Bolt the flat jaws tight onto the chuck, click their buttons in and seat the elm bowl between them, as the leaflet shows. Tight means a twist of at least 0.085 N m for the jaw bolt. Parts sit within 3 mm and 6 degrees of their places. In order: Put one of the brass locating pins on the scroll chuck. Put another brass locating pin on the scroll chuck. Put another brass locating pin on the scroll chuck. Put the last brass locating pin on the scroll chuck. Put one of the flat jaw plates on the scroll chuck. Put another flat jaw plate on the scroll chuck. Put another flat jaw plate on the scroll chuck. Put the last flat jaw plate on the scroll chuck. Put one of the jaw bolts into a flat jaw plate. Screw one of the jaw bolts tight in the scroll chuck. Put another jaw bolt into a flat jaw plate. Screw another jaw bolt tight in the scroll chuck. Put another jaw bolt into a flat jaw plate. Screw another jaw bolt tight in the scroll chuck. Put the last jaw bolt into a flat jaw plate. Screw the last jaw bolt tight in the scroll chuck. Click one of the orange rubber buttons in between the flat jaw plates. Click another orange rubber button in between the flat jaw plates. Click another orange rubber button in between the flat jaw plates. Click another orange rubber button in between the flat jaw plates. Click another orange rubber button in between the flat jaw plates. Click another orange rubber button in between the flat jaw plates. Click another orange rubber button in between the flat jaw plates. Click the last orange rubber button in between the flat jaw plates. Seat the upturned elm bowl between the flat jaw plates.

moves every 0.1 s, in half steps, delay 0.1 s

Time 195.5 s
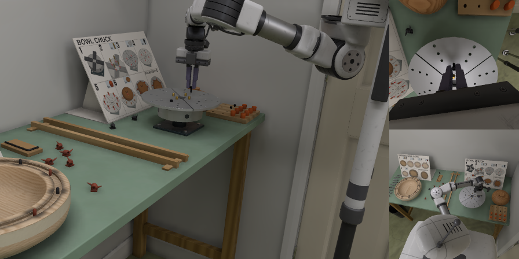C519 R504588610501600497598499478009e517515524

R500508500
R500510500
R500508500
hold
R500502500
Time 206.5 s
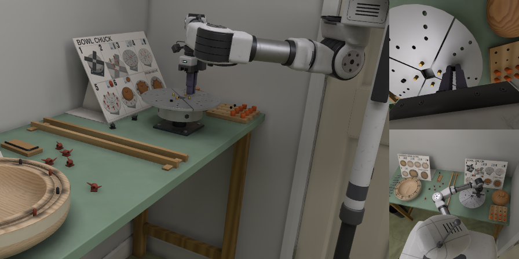C519 R504593610501600497568501574009e514538522

R499498498501600502500
R499498498500552500500
R499498498500516500500
hold
hold
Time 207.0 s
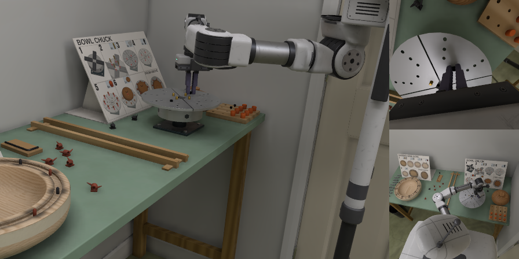C519 R503593610501600497597500525009e514540522

R499498498500498500514
R499498498500498500506
hold
hold
hold
hold
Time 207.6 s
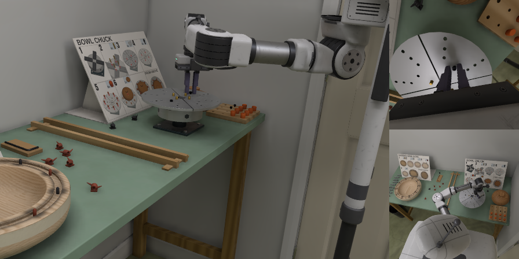C519 R503593610501600498597500526015e514540522

R501500502500474500500e501490497
R501500502500426500500
R500500500498388501500e501488497
R500500500500376500500
R500500500500374500500e501486502
